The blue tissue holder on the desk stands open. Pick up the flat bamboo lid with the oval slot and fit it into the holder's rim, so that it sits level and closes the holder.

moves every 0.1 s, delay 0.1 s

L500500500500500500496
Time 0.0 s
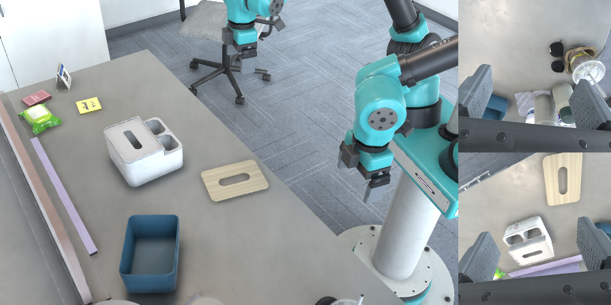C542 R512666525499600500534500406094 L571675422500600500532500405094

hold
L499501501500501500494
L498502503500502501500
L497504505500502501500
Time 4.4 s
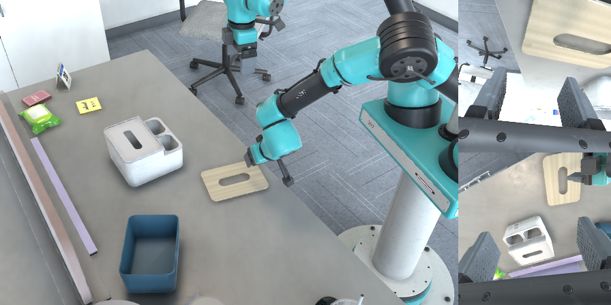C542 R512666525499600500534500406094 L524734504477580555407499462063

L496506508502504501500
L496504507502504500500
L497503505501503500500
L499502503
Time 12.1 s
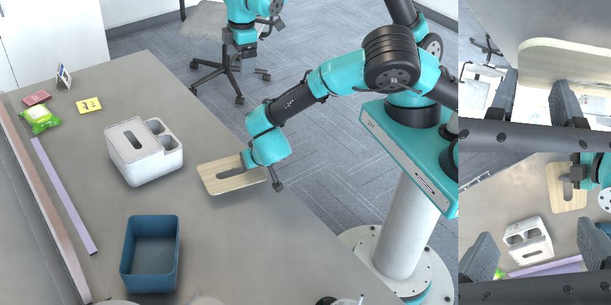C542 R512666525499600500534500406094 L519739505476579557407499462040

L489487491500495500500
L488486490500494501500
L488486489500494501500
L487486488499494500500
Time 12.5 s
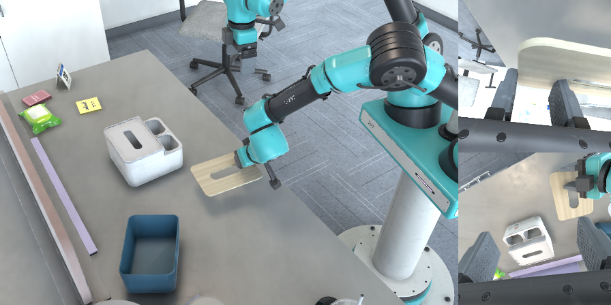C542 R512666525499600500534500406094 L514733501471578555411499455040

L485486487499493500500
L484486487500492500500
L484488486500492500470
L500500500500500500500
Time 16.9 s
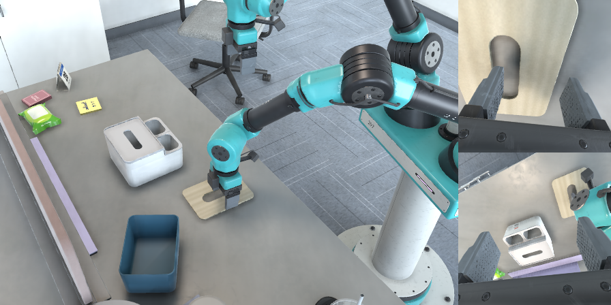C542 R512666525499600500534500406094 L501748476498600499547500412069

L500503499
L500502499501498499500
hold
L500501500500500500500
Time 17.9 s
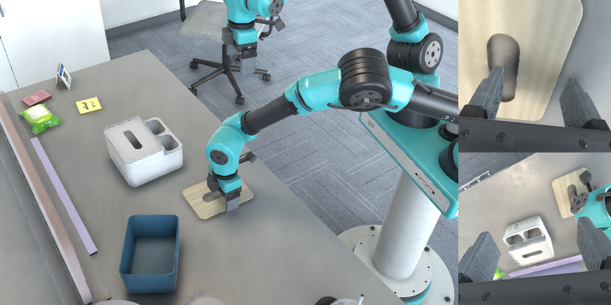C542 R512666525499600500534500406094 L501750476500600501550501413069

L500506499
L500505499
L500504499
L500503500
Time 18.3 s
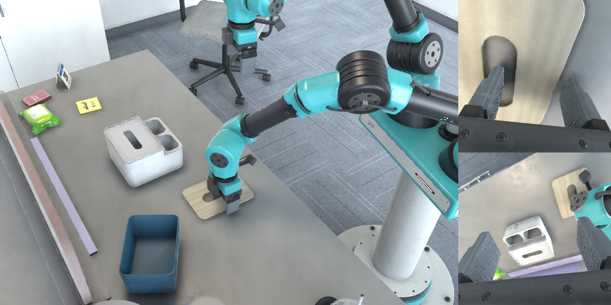C542 R512666525499600500534500406094 L501752475500600500550501413069

L500503500
L500502500
L500502500
hold
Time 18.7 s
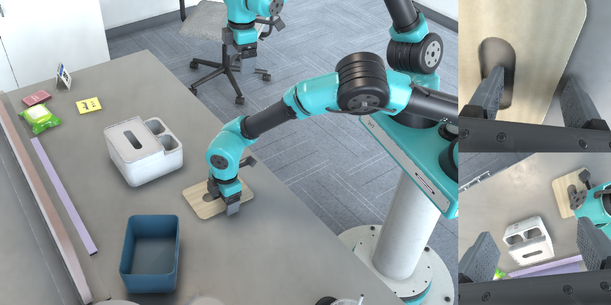C542 R512666525499600500534500406094 L501753475500600500550501413069

L500501500
hold
L501501500
hold
L500501500
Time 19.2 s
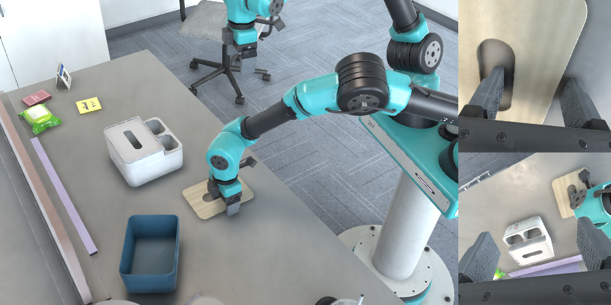C542 R512666525499600500534500406094 L501754475500600500550501413069

hold
L500500500
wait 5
L500500500500500500493
hold
L500500501500500500493
L500500501500500500493
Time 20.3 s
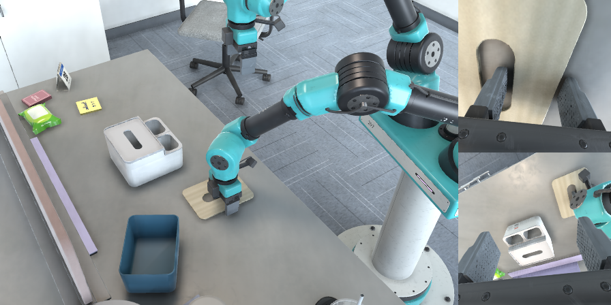C542 R512666525499600500534500406094 L501754475500600500550501413059

L500500500500500500493
L500500500500500500493
L500500500500500500493
L500500500500500500493
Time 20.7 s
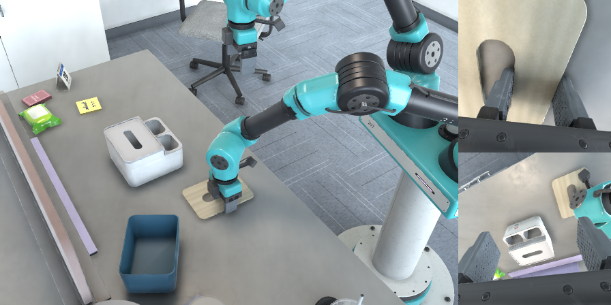C542 R512666525499600500534500406094 L501754476500600500550501413048

hold
L500500500500500500493
L500500500500500500504
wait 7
L499499500
L499497500
L500495500
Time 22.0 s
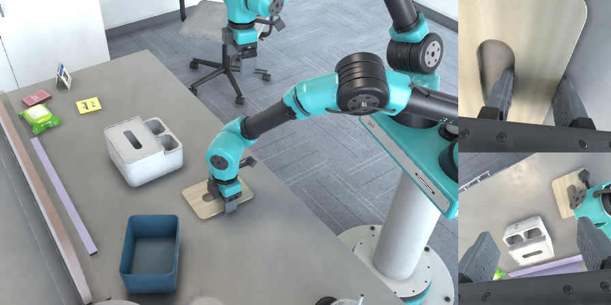C542 R512666525499600500534500406094 L501753475500600500550500413048

L500494500
L500494500
L500494500
L500495500
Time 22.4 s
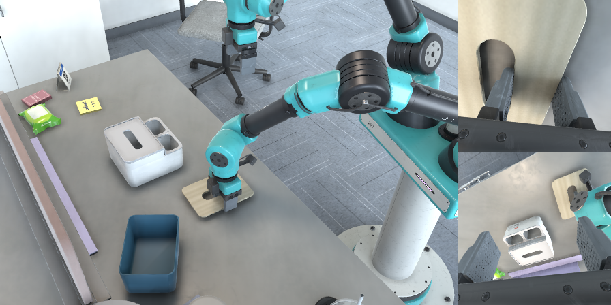C542 R512666525499600500534500406094 L501751476500600500550500413048

L500496500
hold
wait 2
L500499500
L500498500
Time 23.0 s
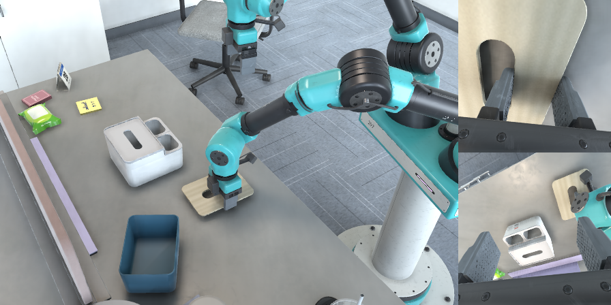C542 R512666525499600500534500406094 L501750476500600500550500413048

L500496500
L500495500
L500494500
L500493500
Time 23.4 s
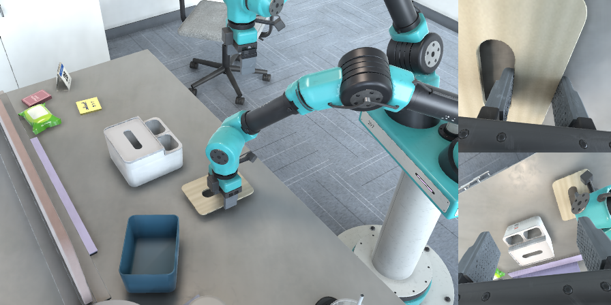C542 R512666525499600500534500406094 L501748475500600500550500413048

L500492500
L500491500
L500490499
L499489498500499500500
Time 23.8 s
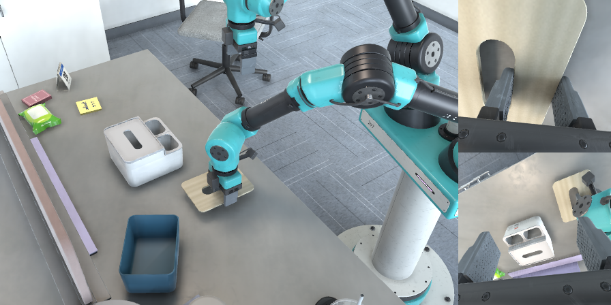C542 R512666525499600500534500406094 L501745475500600500550500413048

L499488497500498500500
L499488497500498500500
L498488496500497500500
L497488495500497500500
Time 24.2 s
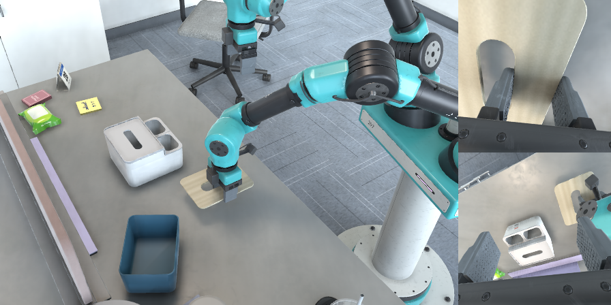C542 R512666525499600500534500406094 L500739474500600500553500415048

L497487494500497500500
L497487493500496500500
L496488493500496500500
L496488492500496500500
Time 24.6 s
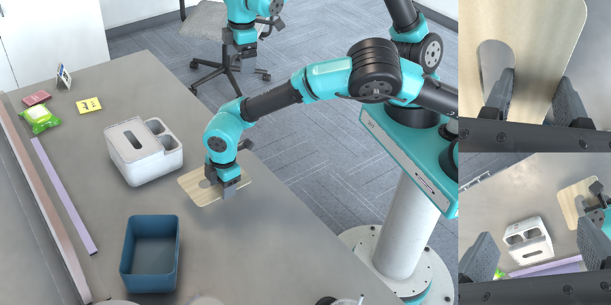C542 R512666525499600500534500406094 L499734471500600500557500418048

L496488492500495500500
L496489491500494500500
L495490491500494500500
L495491490500494500500
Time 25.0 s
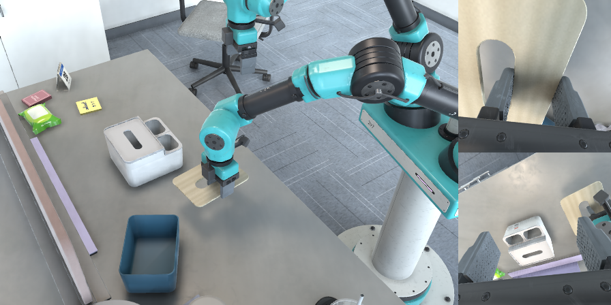C542 R512666525499600500534500406094 L497729468500600500563500423048

L495492490500494500500
L495493489500494500500
L494495489500494500500
L494496489500493501500
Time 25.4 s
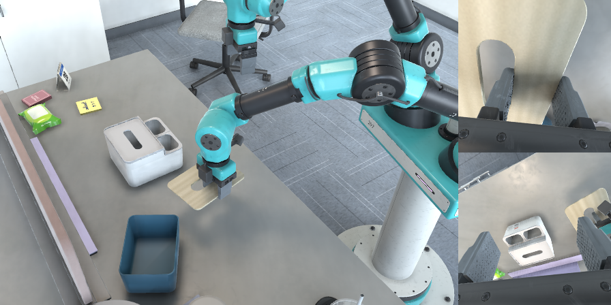C542 R512666525499600500534500406094 L494726463500600500571500430048

L494497488500493500500
L494498488500493500500
L494500488500493500500
L494499488500492501500
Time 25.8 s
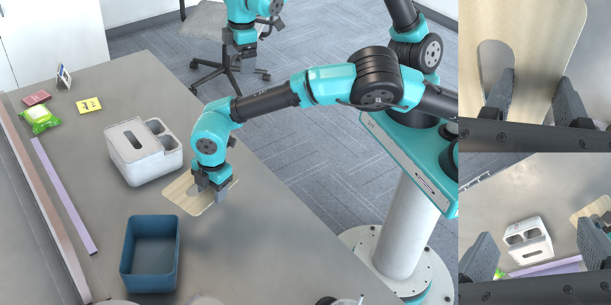C542 R512666525499600500534500406094 L492725458500600500577500437048

L494500488501492501500
L494500487501493501500
L493500487500493501500
L493500488500492501500
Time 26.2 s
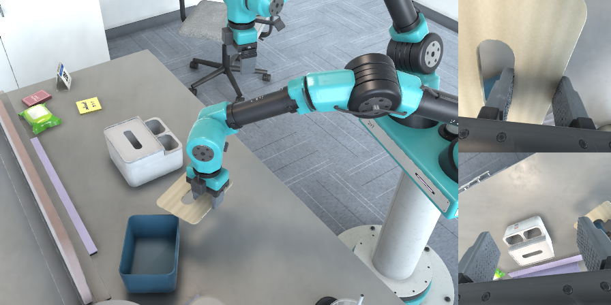C542 R512666525499600500534500406094 L489725452499600501585502447048

L494500488501492501500
L494499487501492501500
L494499487500493501500
L494500488500493501500
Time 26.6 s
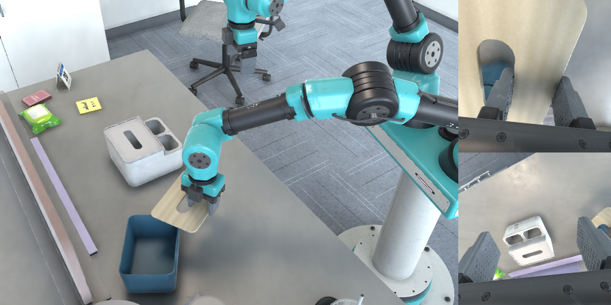C542 R512666525499600500534500406094 L486725446497600501591503458048

L493500488500492501500
L493500488500492502500
L494500488501493502500
L494500488501493501500
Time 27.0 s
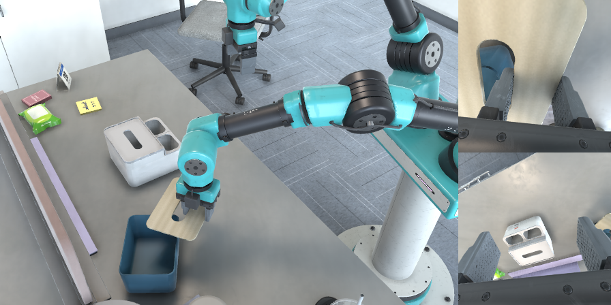C542 R512666525499600500534500406094 L484725442495600501594505467048

L494500488500493501500
L494499489500494502500
L494500489500494502500
L494501490500493502500
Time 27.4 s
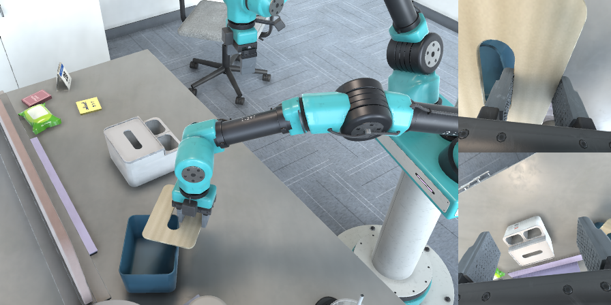C542 R512666525499600500534500406094 L481725436493600501597507478048

L495502490500494501500
L495501490500495501500
L495502491500494501500
L495502492500495502500
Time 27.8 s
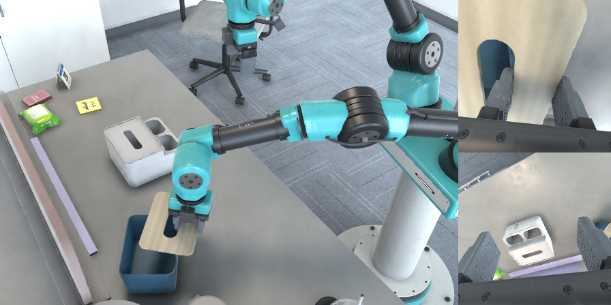C542 R512666525499600500534500406094 L478726432492600501599508487048

L496502492500495502500
L496502492500495501500
L496503493500496501500
L497503494500497501500
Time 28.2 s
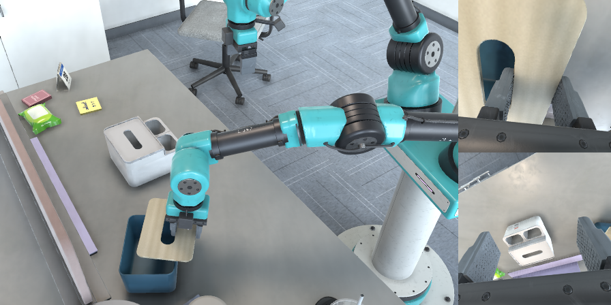C542 R512666525499600500534500406094 L477727429490599500599510494048

L498501494500497501500
L498502495500497500500
L498502496500498500500
L498502497500498500500
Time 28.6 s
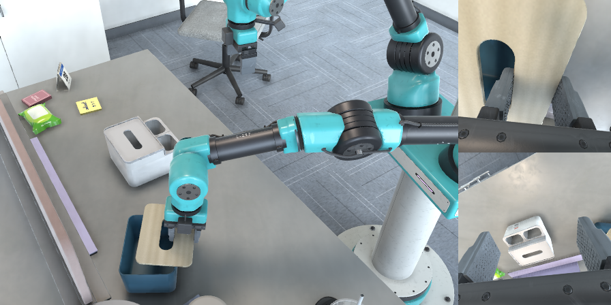C542 R512666525499600500534500406094 L476728427489599500599511498048

hold
L499501500
L499500500
hold
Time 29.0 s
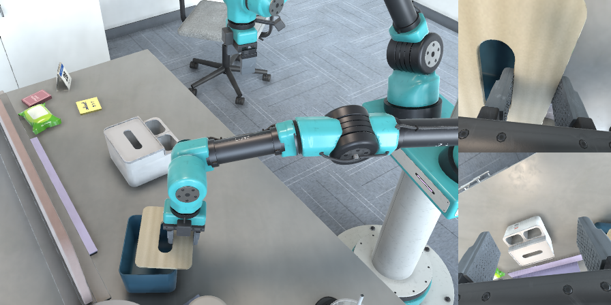C542 R512666525499600500534500406094 L475728426489599500599511500048

hold
hold
L500500499
L499501499
L499503499
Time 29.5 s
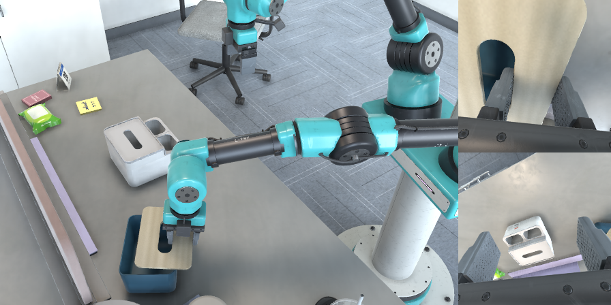C542 R512666525499600500534500406094 L475729426489599500599511500048

L499504500
L500505500
L500505500
L500503500
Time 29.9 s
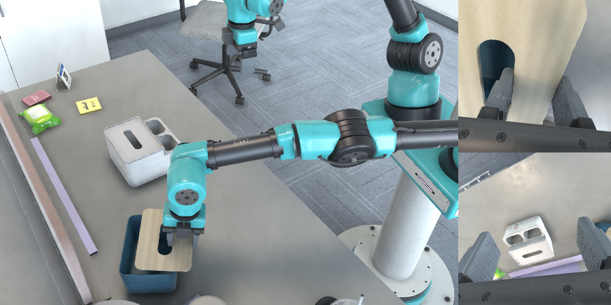C542 R512666525499600500534500406094 L475731426489599500599511500048

L500503500
L500502500
L500503500
L499502500
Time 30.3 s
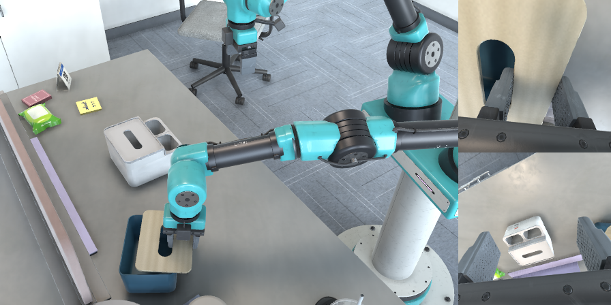C542 R512666525499600500534500406094 L475732426489599500599511499048

hold
L500501500
L500500500
hold
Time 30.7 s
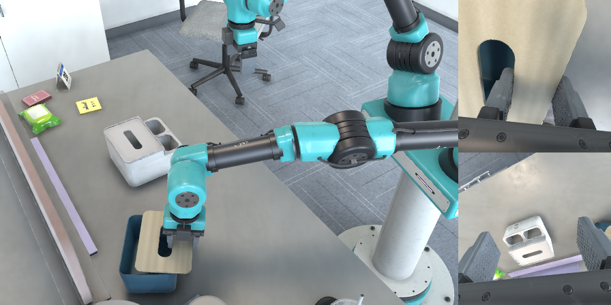C542 R512666525499600500534500406094 L475732426489599500599511499048

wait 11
L500500499
hold
L500500498
hold
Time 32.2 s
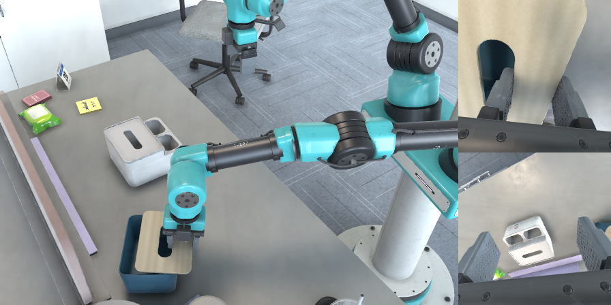C542 R512666525499600500534500406094 L475732425489599500599511499048

hold
hold
L500500500500499500514
L500500500500499500504
L500500500500500500500
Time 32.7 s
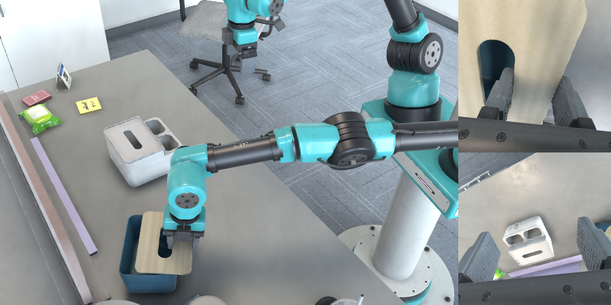C542 R512666525499600500534500406094 L475732425489599500599511500052

hold
L500500500500500500503
hold
hold
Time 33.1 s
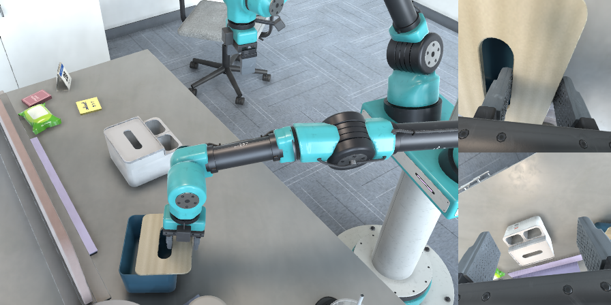C542 R512666525499600500534500406094 L475732425489599500599511500055

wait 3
L500499500
L500498500
L500497500500500501500
L500496500500500502500
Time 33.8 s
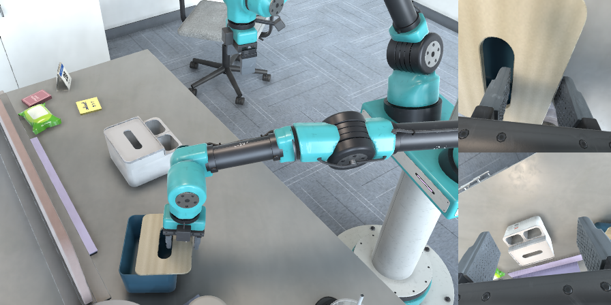C542 R512666525499600500534500406094 L475731425489599500599511500055

L500495500
L499497501500500501500
L499498500500500502500
L498499500500500502500
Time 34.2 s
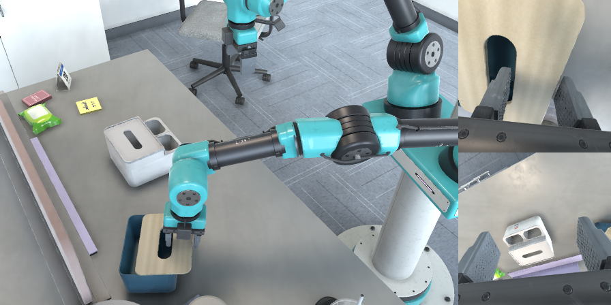C542 R512666525499600500534500406094 L475730425486599500599514500055

L498499500500500502500
L498500500500501502500
L498499499500500502500
L497500500500500502500
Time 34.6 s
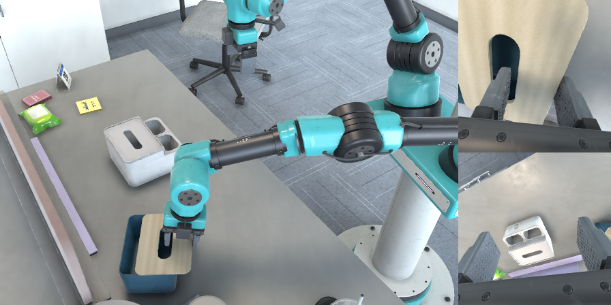C542 R512666525499600500534500406094 L474730425483599500599517500055

L497499500500500502500
L497500500500500502500
L497500500500500502500
L497500500500500502500
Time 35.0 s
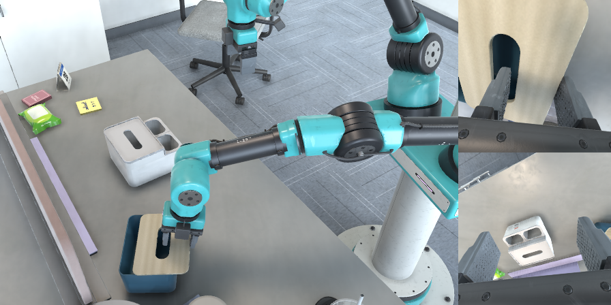C542 R512666525499600500534500406094 L472729425480598500598520500055

L497499500500500502500
L498499500500500502500
L498500500500500502500
L497500500500500502500
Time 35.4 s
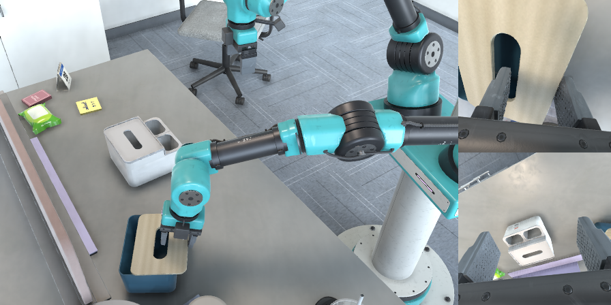C542 R512666525499600500534500406094 L472729425478597500597522500055

L497499500500500502500
L497499500500500502500
L497500500500500502500
L498500500500500502500
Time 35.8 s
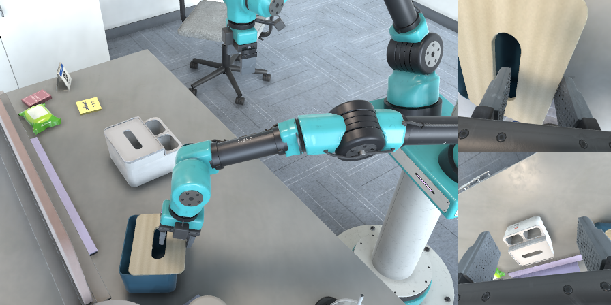C542 R512666525499600500534500406094 L470729425475597500597525500055

L498499500
L498499500500500501500
L498500500500500501500
hold
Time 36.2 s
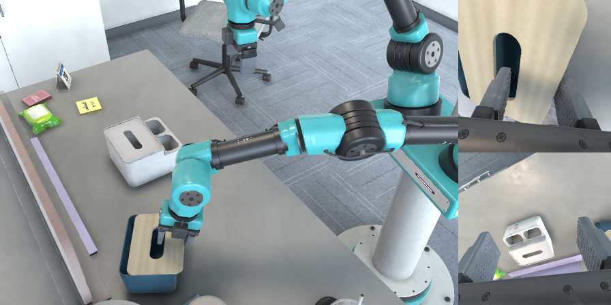C542 R512666525499600500534500406094 L469729425473596500596527500055

hold
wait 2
L499500500500500501500
hold
L498500500500500501500
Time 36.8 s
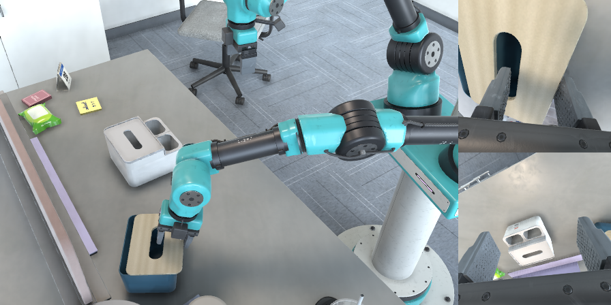C542 R512666525499600500534500406094 L469729425472596500596528500055

L497500500500500502500
L497500500500500502500
L498500500500500502500
L498500500500500502500
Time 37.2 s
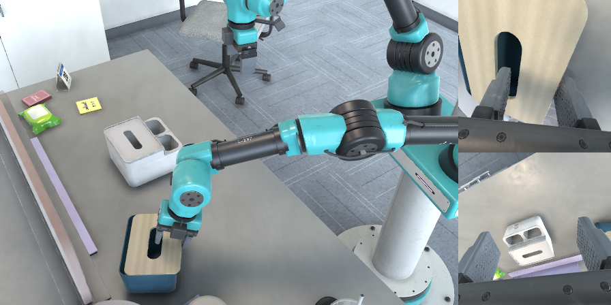C542 R512666525499600500534500406094 L468729425469595500595531500055

L498499500500500502500
L497499500500500502500
L497500500500500502500
L498500500
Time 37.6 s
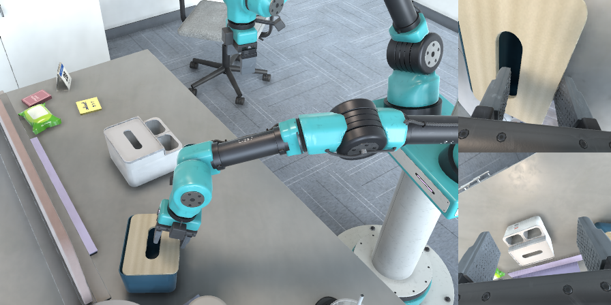C542 R512666525499600500534500406094 L467729425466594500594534500055

L499500500500500501500
L498500500500500502500
hold
L498500500
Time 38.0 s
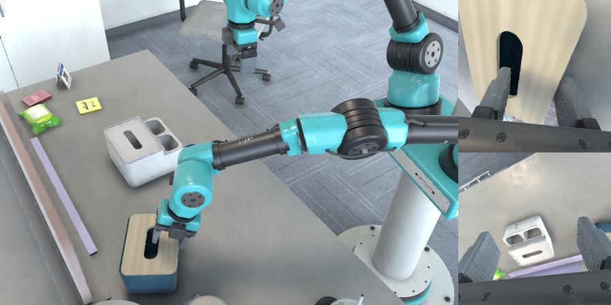C542 R512666525499600500534500406094 L466728425465594500594535500055

hold
L499500500500500501500
hold
hold
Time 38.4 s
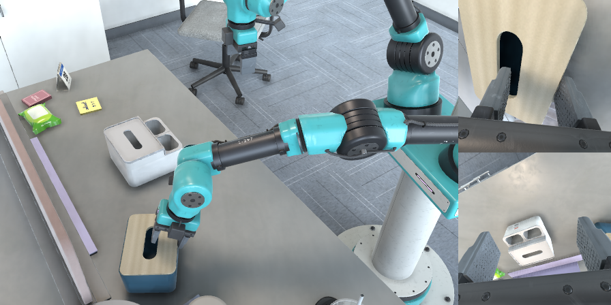C542 R512666525499600500534500406094 L466728425464593500593536500055

hold
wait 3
L499500500
hold
L499501500
